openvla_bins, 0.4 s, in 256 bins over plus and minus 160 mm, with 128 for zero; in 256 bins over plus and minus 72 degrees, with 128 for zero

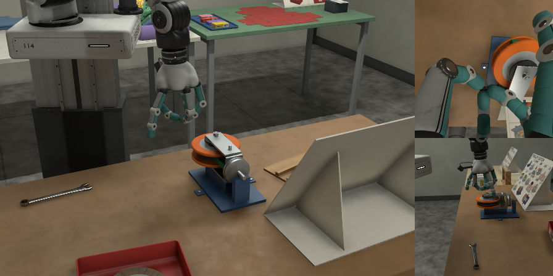R -63 -41 1195, 7 92 39, 91 10 -41, 9, tips 0 -12 132, 94 -30 142, 7 10 132, -8 10 133, -93 -30 143. Camera 664, 1 -89 -45

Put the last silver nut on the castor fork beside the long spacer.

171 136 112 125 134 126 0 128 128 128 128 128 128 128 128 128 128 128 128 128 128 128
